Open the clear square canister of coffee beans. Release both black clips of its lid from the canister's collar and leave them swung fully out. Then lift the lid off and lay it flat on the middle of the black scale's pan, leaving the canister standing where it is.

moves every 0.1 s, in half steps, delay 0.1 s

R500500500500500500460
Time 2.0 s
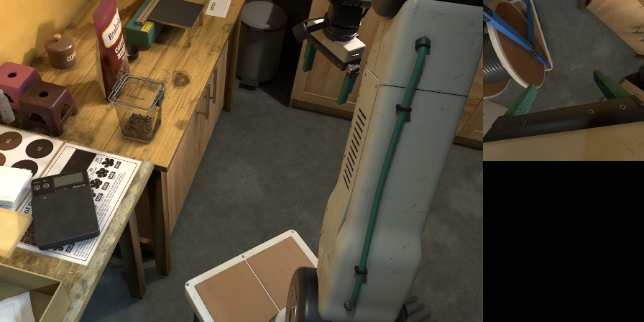C548 R557650447500600500447500585110

R481502506500502500460
R451508512500506500460
R426512519500508500500
R409514524500510500460
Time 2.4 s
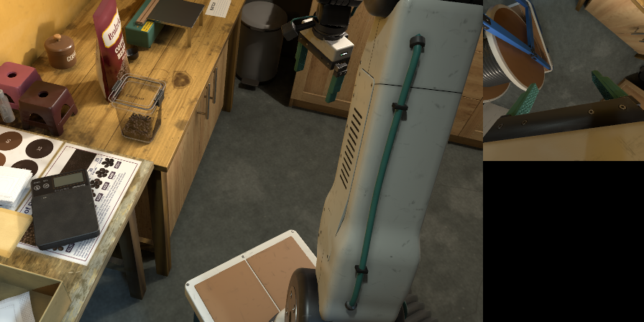C548 R550651449500600500450500586089

R401516526500512500479
R400516527502512499500
R400518527502512499500
R401518526500514500500
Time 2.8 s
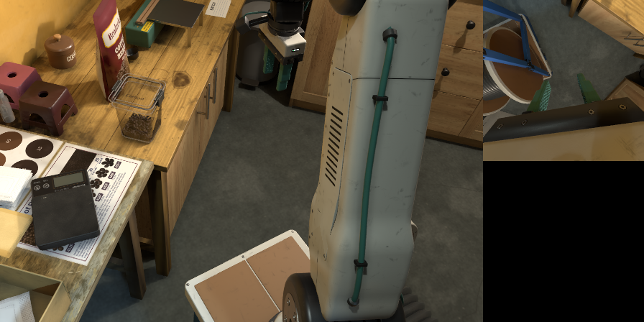C548 R528655455501600500458500591052

R401520526500514500500
R401520526500514500500
R399520525500514500500
R401520524500514500500
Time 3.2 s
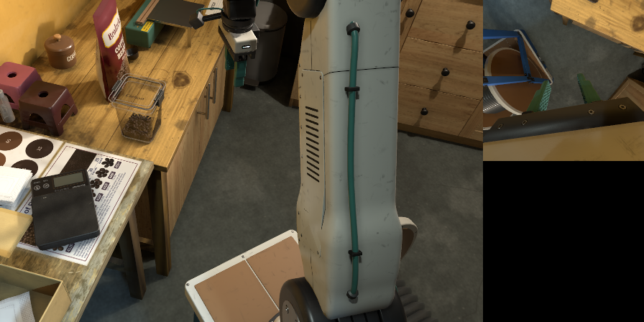C548 R506659461502600500468501595052

R401520526500514500500
R401522526502516501500
R401524526502516501500
R403524526500518500500
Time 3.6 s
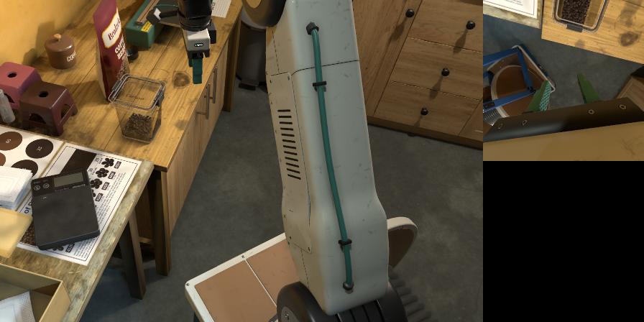C548 R484664466503600500479500598052

R403526526500518500500
R403526524500518500500
R403530526502520499500
R403532526502522499500
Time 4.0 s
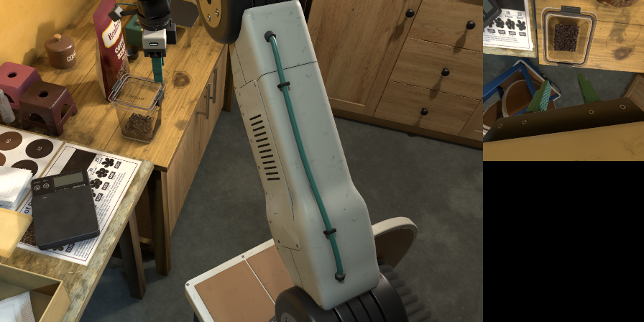C548 R462670472504600499493501600052

R405534525500526500500
R407538525500528500500
R419540521502526499500
R436534516502522499500
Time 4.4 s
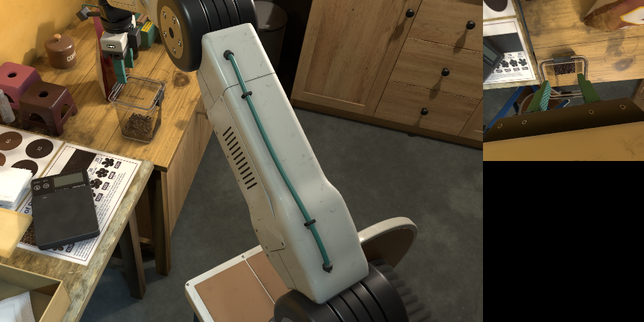C548 R441678477505600499513501599052

R458526512500516500500
R475518507
R487510504
hold
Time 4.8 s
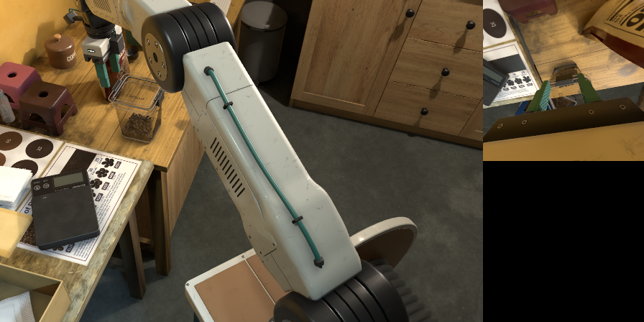C548 R433683479505600498523500597052

hold
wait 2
R499518498499500496500
R499536498500500494500
R501542498500500494500
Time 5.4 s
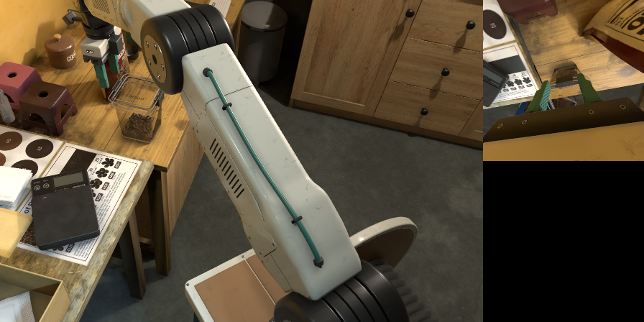C548 R432685480506600498522500597052

R506530500498500494500
R506522498
R506510498
hold
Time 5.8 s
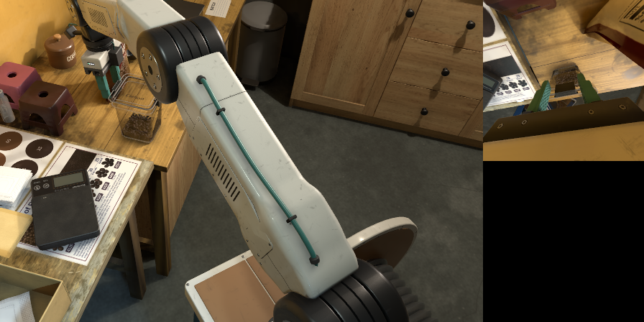C548 R433692479510599498522500597052

hold
R500498500500500500460
R500500500500500500460
R500500500500500500460
hold
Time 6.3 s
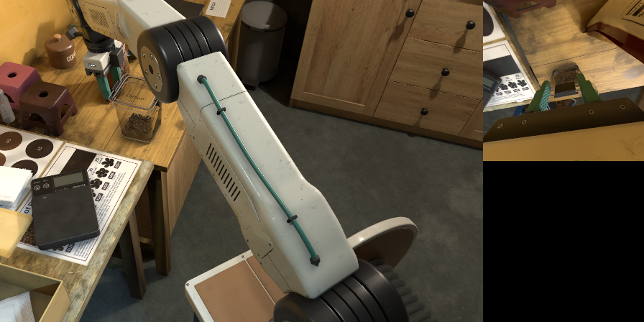C548 R433693479510599498522500597051

R500500500500500500462
hold
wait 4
R500498500502500508500
R498496501505502517500
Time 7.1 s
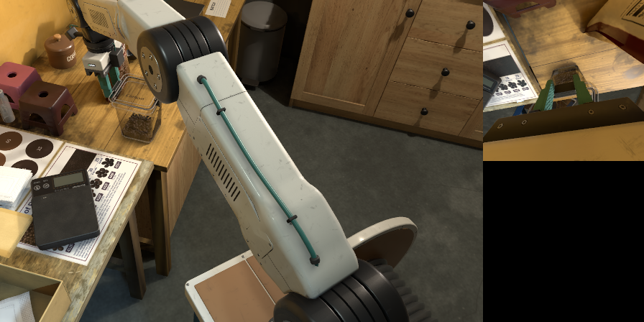C548 R433693479510599498522500597037

R496494501508502527500
R494494500508500535500
R494492500509500539500
R496492501509500539500
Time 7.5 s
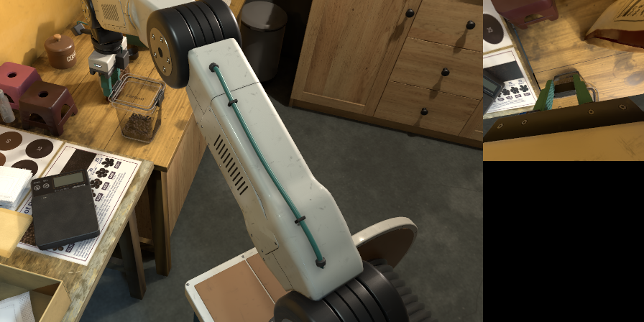C548 R433692479492600502523500597037

R496492501509500537500
R498492501509500537500
R498492501509498537500
R498492501509500537500
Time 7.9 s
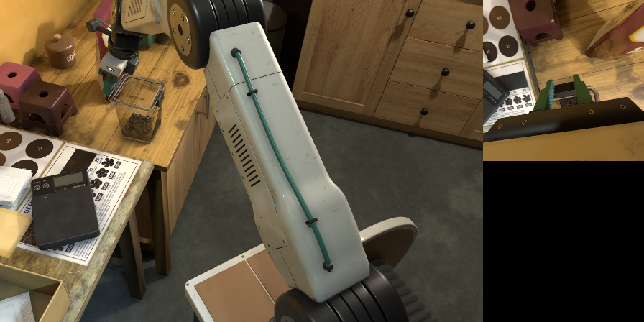C548 R432690479464593509523500597037

R498494501509500537500
R498492501509500537500
R500492500509500537500
R500494500509500537500
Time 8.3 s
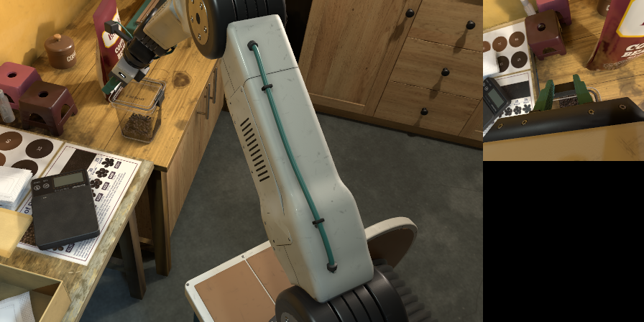C548 R431689480440579514523500597037

R500494500507500531500
R498496501507500525516
hold
hold
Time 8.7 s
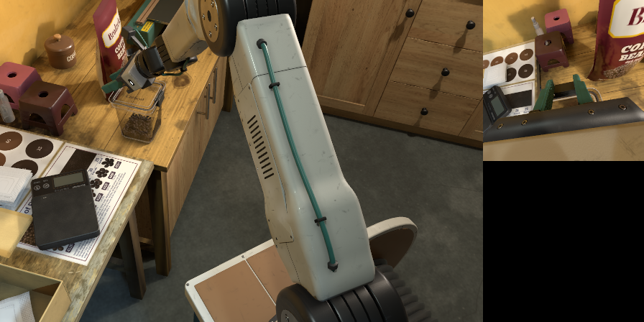C548 R431687479423562519523499597037

R500498500501498502500
hold
R500500500500500500500
hold
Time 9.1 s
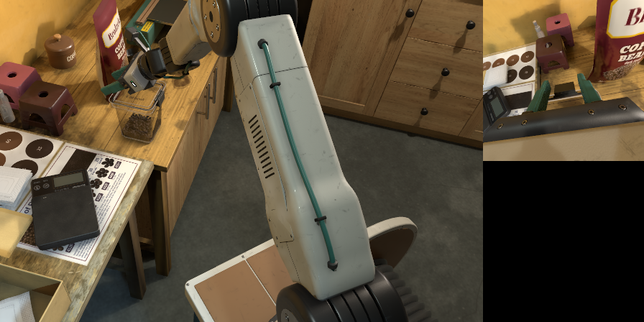C548 R431687480422560518523499597053

hold
hold
R500500500497500488500
R500500500494500479500
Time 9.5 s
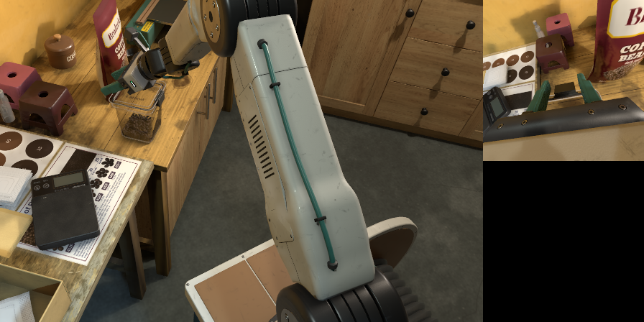C548 R431688480423561518523500597053

R500500500494500471500
R502502499492500465500
R500502500491500463500
R500504500491500463500
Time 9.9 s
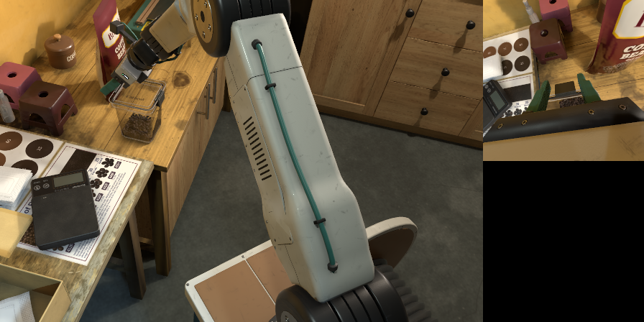C548 R431688480439578514522500597053

R500506500492500465500
R500506500492500465500
R501506502491500469500
R500504500495500474500
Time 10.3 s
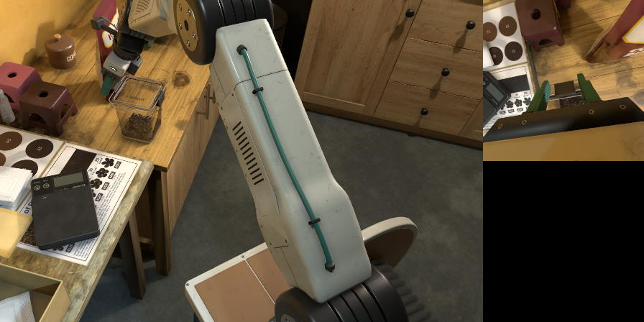C548 R431689480461592509522500598053

R502504499497502484500
R500500500497500490500
hold
hold
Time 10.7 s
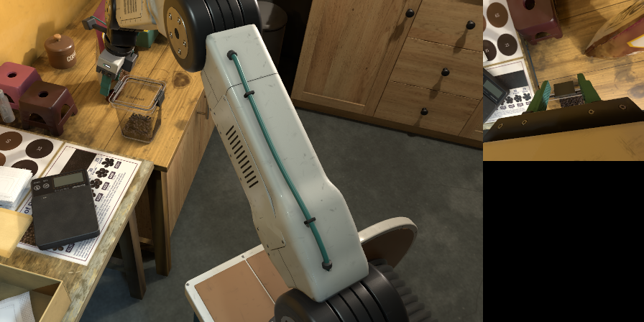C548 R431690480472596506522500597053

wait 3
R503500497501502504500
R505502496504502507500
R505502496
R503504497501500502500
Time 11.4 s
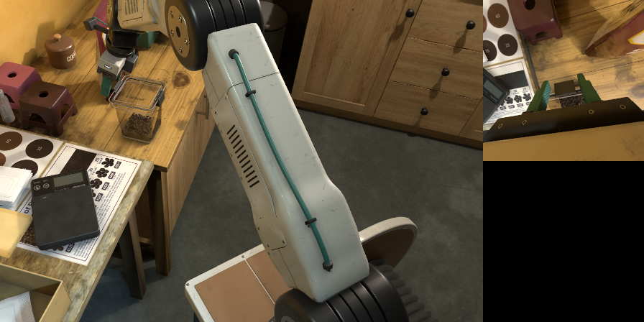C548 R432690479469595508523500597053

R502502499
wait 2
R500500500500500500460
R500500500500500500460
R500500500500500500460
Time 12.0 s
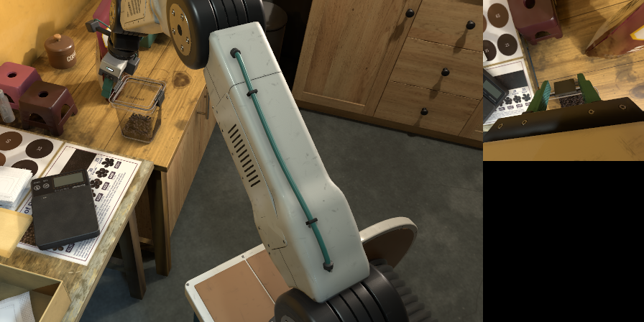C548 R432690479469595508523500597053

hold
R500500500500500500462
hold
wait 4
R498498499500500508500
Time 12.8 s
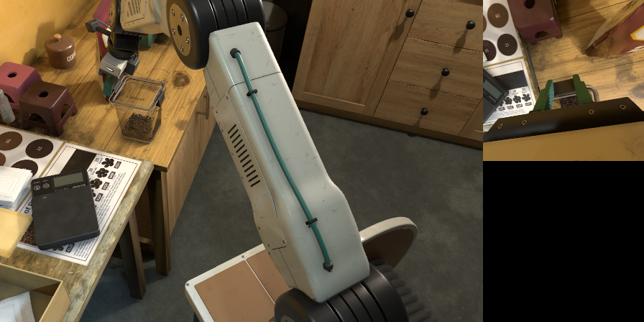C548 R432691479469595508523500597037

R498494499503500516500
R500492500504498522500
R501492502506500527500
R501494502506500529500
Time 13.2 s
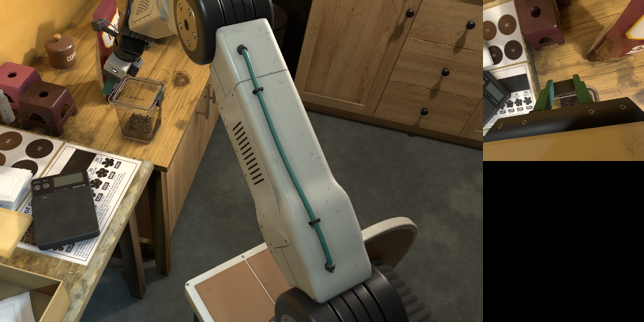C548 R432689479457590510523500597037

R500492500507500531500
R500494500507500531500
R500494500508500529500
R500494500506500529500
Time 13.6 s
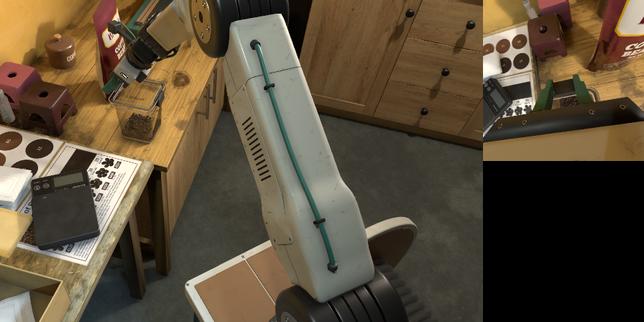C548 R431688479437577514523500597037

R502494499507500531500
R502496499508500527500
R502496501506500519516
R501496502503500510500
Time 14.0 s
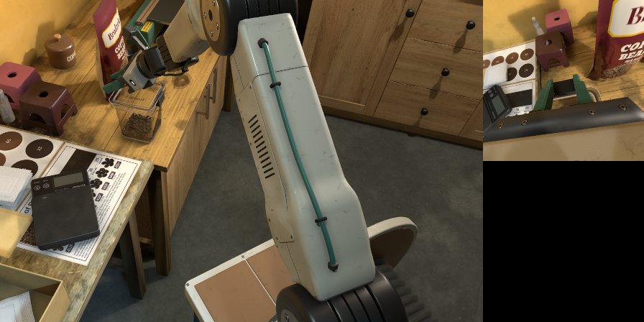C548 R432687479423562518523500597037

R500498500501500504500
hold
hold
hold
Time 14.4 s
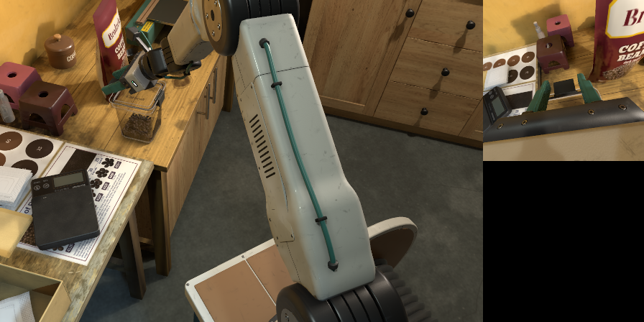C548 R432687479421559519523500597053

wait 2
R523484493
R549468488498500499500
R572460483
R584466480499500496500
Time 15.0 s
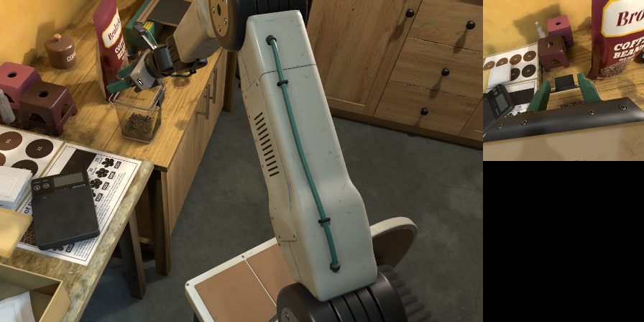C548 R437683478422559518523500597053

R591470478
R589478478
R578486482499500498500
R560492485499498496500
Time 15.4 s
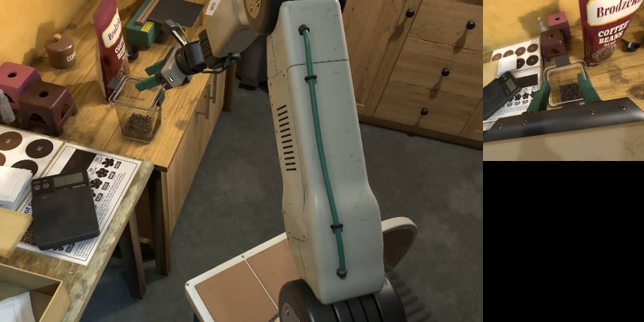C548 R456677473423561518523500597053

R541498490
R526500495
hold
R504500499
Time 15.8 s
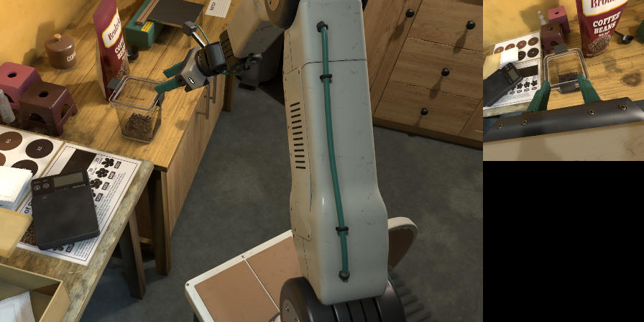C548 R466676471423562518523500597053

hold
R500500500
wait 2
R500508500502500506500
R500518500502500514500
